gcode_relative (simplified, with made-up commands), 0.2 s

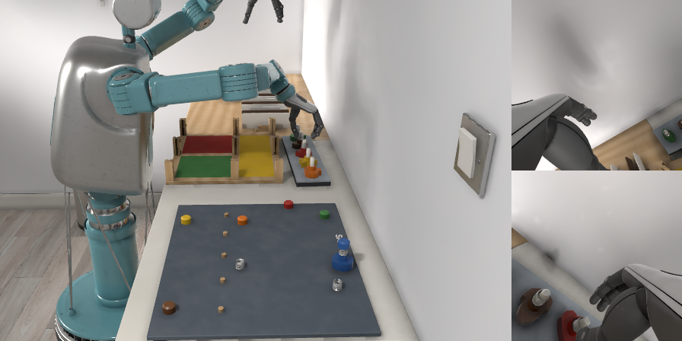R 634 -165 92, 2 -2 -100, 95 -31 3, 37, tips 15 21 125, 21 73 125, 4 73 125. L 561 81 413, 0 0 -100, -100 0 0, 96, tips 15 12 123, 21 -106 124, 4 -106 125. Base. Camera 103 -1614 652, 23 88 -41, 97 -25 0

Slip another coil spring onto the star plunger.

T1 G91 G1 X-0.1 Y0.1 Z5.8
